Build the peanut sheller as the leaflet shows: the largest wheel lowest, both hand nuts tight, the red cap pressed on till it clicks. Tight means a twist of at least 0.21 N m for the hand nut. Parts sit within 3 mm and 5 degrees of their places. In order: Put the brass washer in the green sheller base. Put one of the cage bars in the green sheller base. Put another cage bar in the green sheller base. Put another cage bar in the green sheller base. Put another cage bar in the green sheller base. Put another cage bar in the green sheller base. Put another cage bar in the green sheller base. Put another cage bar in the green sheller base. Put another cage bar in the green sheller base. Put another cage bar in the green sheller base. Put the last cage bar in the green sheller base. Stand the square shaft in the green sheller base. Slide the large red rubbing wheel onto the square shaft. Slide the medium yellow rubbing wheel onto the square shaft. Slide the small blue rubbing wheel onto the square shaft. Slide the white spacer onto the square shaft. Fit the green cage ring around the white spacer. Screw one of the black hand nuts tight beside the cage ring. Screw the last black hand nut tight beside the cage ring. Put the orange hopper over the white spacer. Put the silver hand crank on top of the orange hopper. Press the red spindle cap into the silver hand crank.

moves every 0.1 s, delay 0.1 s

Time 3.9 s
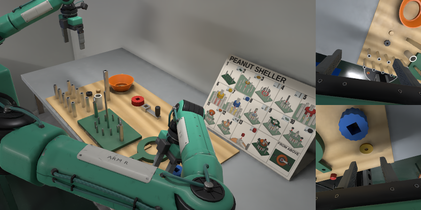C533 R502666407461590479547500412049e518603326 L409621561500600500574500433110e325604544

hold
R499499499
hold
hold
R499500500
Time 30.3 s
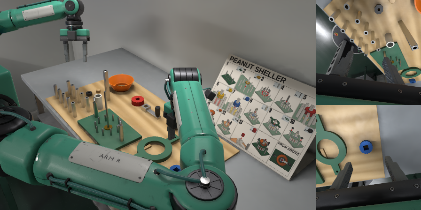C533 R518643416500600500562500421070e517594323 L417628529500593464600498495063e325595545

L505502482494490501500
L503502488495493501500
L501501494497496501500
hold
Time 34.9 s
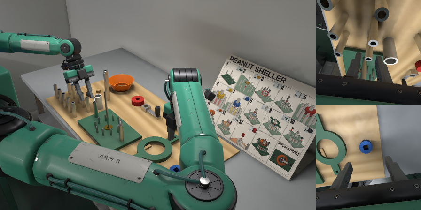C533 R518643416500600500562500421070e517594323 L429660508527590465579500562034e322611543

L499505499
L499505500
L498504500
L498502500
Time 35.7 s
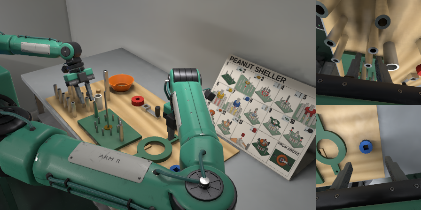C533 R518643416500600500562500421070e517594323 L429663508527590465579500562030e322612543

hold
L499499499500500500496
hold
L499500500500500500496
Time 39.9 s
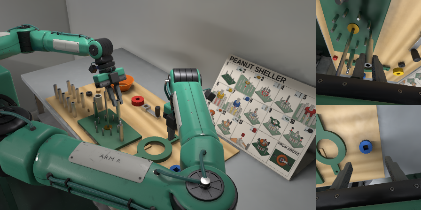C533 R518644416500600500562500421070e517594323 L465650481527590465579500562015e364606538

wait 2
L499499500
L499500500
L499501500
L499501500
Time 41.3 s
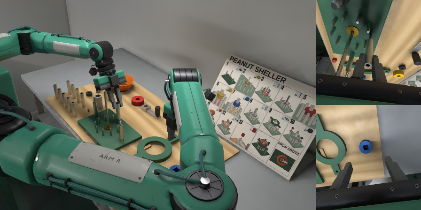C533 R518643416500600500562500421070e517594323 L464653482527590465579500562015e364608538

L499504499
L499504499
L499504500
L499504500
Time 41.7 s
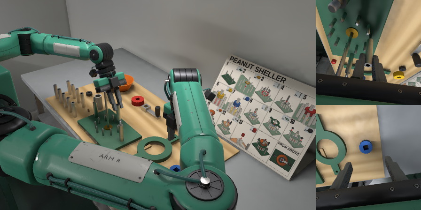C533 R518643416500600500562500421070e517594323 L464655482527590466579500562015e364609538

L499505500
L499505500
L499505500
L499504500
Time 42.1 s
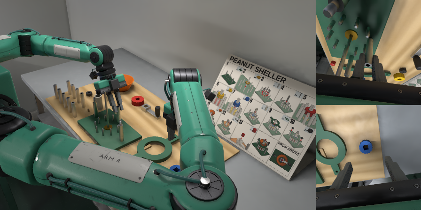C533 R518644416500600500562500421070e517594323 L464657482527590465579500562015e364610538

L499503500
hold
L499500500
L499501499
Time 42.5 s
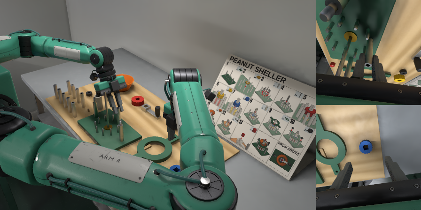C533 R518643416500600500562500421070e517594323 L464658482527590465579500562015e364611538

hold
L499501500
hold
L499501500
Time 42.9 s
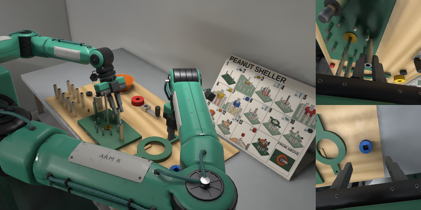C533 R518643416500600500562500421070e517594323 L464659482527590465579500562015e364611538

hold
L499501499
L499502499
L499499500
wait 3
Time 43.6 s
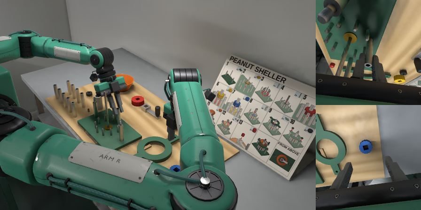C533 R518644416500600500562500421070e517594323 L464659482527590465579500562015e364612538

hold
hold
L499499499500500500515
L499499499500500500510
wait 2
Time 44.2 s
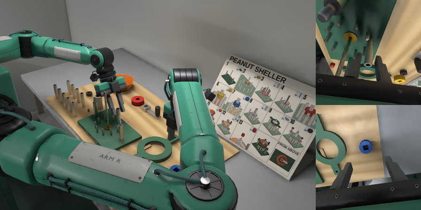C533 R518644416500600500562500421070e517594323 L465659481527590465579500562025e364611538

L498498500
L498490501
L498480502
L496470502
L493465502
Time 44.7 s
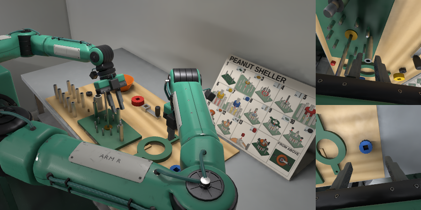C533 R518644416500600500562500421070e517594323 L464655482527590465579500562025e364610538

L487469504
L480477507500500500505
L470487510
L464495513e465496509
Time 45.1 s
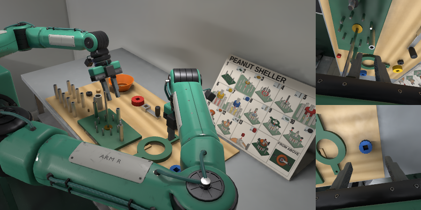C533 R518644416500600500562500421070e517594323 L459643484527590466579500562030e360604540

L461499513
L462500511
L461500511
L460499512
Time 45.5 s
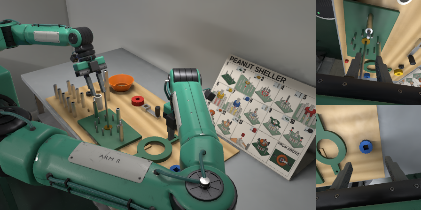C533 R518643416500600500562500421070e517594323 L444642489527590466579500562030e344603544

L459498513
L459498513500500500505
L462502512
L467508511500500500497
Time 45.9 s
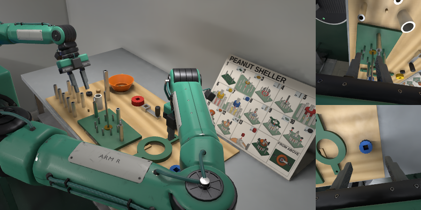C533 R518643416500600500562500421070e517594323 L427641495528590466579499562035e325603544

L478519508e474503496
L487528505
L495528502
L499522501
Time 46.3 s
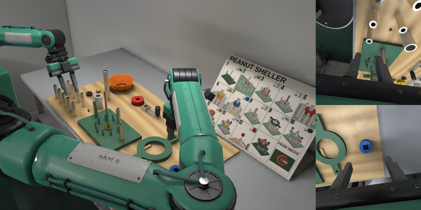C533 R518643416500600500562500421070e517594323 L417649498528590466579499562032e312605542

L500515500
L499510499
L498507499
L498507499
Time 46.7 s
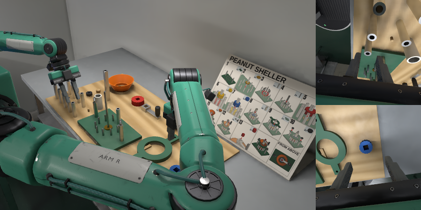C533 R518643416500600500562500421070e517594323 L417656499528590466579500562032e312608542

L498507500
L499507500500500500496
L499506499
L499505499
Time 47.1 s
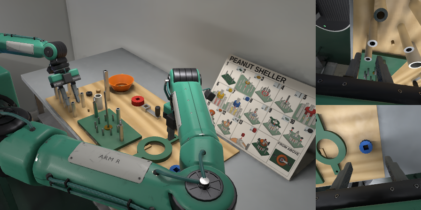C533 R518643416500600500562500421070e517594323 L417660499527590466579500562029e311610541

L499504499
L499503499
L499503499
L498503500
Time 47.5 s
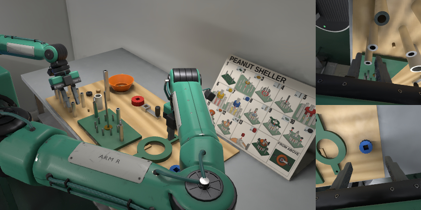C533 R518643416500600500562500421070e517594323 L417662499527590466579500562028e311611541

L498502500
hold
hold
L499499499500500500496
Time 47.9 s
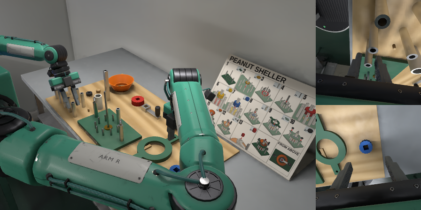C533 R518643416500600500562500421070e517594323 L416663499527590466579500562028e311611541

hold
L500499500500500500496
hold
L499500500500500500496
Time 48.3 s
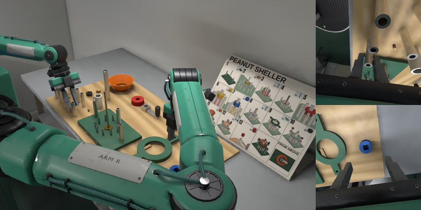C533 R518643416500600500562500421070e517594323 L417663499527590465579500562020e311611541

hold
L499499499500500500496
L499499499
hold
hold
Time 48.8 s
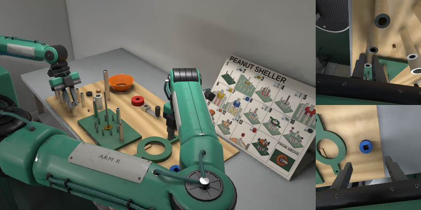C533 R518643416500600500562500421070e517594323 L417663499527590465579500562015e311611541

L499499500500500500506
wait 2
L499492500
L499483500
L499472500
L499464500
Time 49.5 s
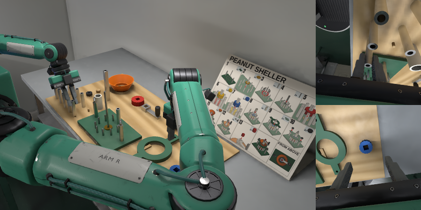C533 R518643416500600500562500421070e517594323 L416660499527590465579500562015e311610541

L499461500e502483503
L499462500
L500465498
L502468495
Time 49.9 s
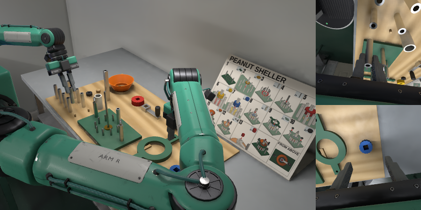C533 R518643416500600500562500421070e517594323 L416644499527590466579500562015e312603542

L507474490
L513481485
L518490479
L521497474
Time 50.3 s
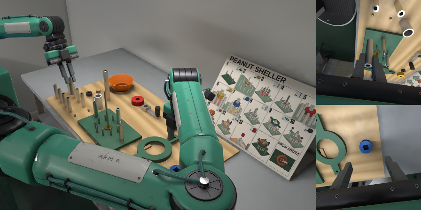C533 R518643416500600500562500421070e517594323 L420633495527590465579500562015e318599544

L524499472e538497502
L525498471
L524497471
L524499471
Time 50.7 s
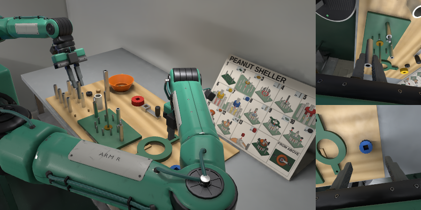C533 R518643416500600500562500421070e517593323 L430632484527590465579500562015e334598545

L524499472
L523500473
L520505477
L515511482e523503495
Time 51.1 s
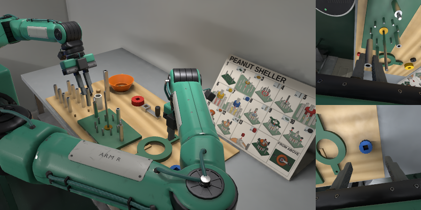C533 R518644416500600500562500421070e517593323 L441632472527590465579500562015e350598543

L509521490
L503528496
L499527499
L498520500
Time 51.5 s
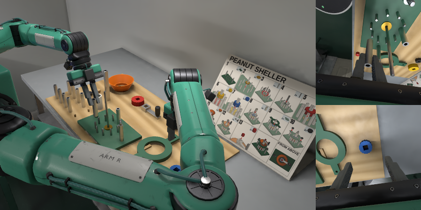C533 R518644416500600500562500421070e517593323 L446641466527590465579500562015e357602541

L498512500
L498506500
L498503500
L498504500
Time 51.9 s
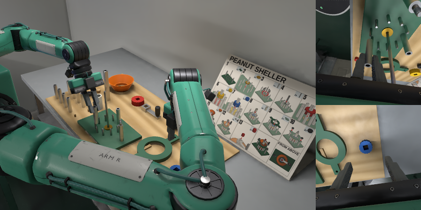C533 R518643416500600500562500421070e517593323 L446647466527590465579500562015e356605541

L498504500
L498504500
L498504500
L499504500
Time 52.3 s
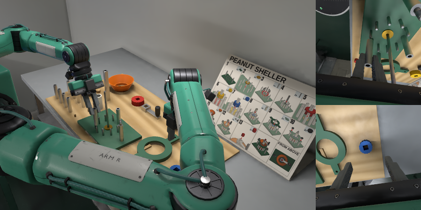C533 R518644416500600500562500421070e517593323 L445649467527590465579500562015e356607541

hold
hold
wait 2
L498500500
hold
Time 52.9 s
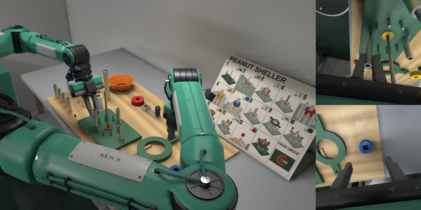C533 R518644416500600500562500421070e517593323 L446651467527590465579500562015e356607541

L497501500
hold
L499501500
hold
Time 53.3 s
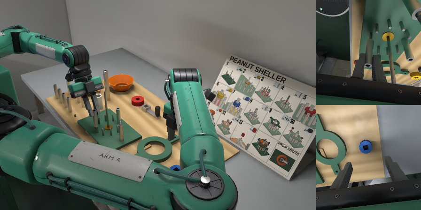C533 R518643416500600500562500421070e517593323 L445651467527590465579500562015e355608541

L499501500
hold
L498501500
L498503500
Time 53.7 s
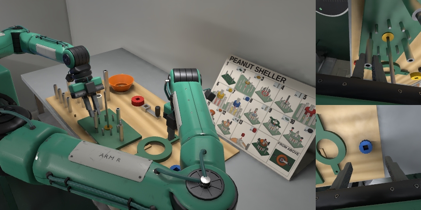C533 R518644416500600500562500421070e517593323 L445652467527590465579500562015e356608541

L498504500
L499504500
L499503499
L499503499
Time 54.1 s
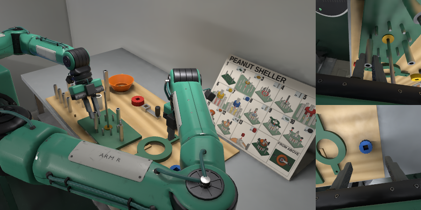C533 R518644416500600500562500421070e517593323 L445654467527590465579500562015e355609541

L498504500
L499504500
L499504500
L499504500
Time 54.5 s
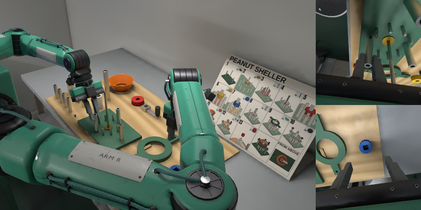C533 R518643416500600500562500421070e517593323 L445656467527590465579500562015e355610540

L499505500
L499504500
L499502500
hold
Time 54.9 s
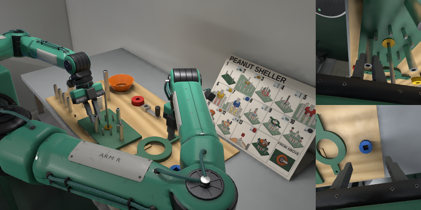C533 R518644416500600500562500421070e517593323 L445658467527590465579500562015e355611540

L499501500
hold
hold
hold
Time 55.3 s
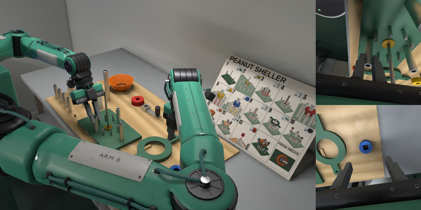C533 R518644416500600500562500421070e517593323 L445658467527590465579500562015e355612540

L499499500500500499515
L499499500500500499510e500497501
L499499500500500500500
hold
L498494500
